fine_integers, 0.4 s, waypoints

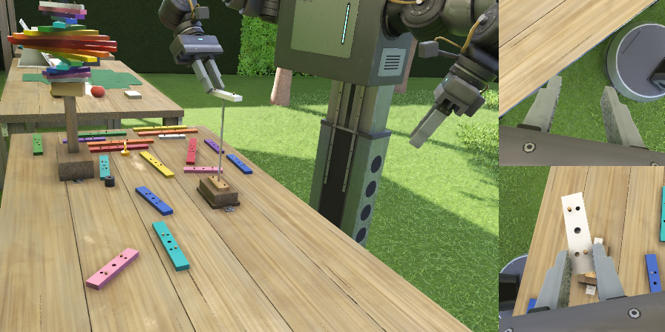R 496 11 268, -7 66 -75, 99 10 0, 23. L 334 424 244, 19 -37 -91, -89 -46 0, 42. Base. Camera 1033 739 427, -63 -69 -36, -76 65 9
49625,1106,26818,-16906,-18749,-6417,2314,33383,42385,24379,24484,-14960,5373,4185,0,0,0

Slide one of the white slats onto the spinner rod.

49632,1100,12023,-16842,-18759,-6507,0,33371,42373,24383,24485,-14961,5371,4186,15,0,-3
